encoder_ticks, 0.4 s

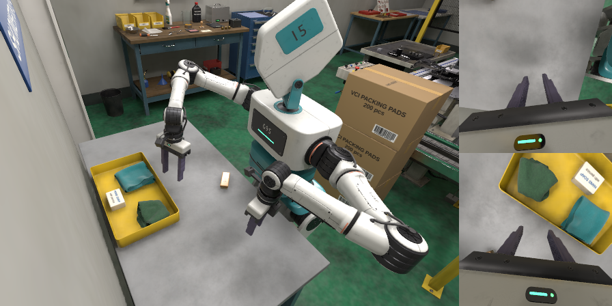R joints 113 36 -109 104 -78 78 35, 469 -148 927, 10 1 -99, 50 -87 4, 66. L joints 105 68 -93 138 -78 86 1, 314 214 933, 5 -13 -99, -93 -36 0, 38. Torso joints 306. Base. Camera 662 598 1636, -41 -67 -62, -88 48 6
3331,2458,808,3232,1155,2934,2441,66,3247,2823,995,3614,1166,3024,2061,38,306,0,0,2048

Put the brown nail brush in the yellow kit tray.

3344,2463,830,3409,1183,2952,2481,66,3247,2823,995,3615,1164,3024,2062,38,307,0,0,2048
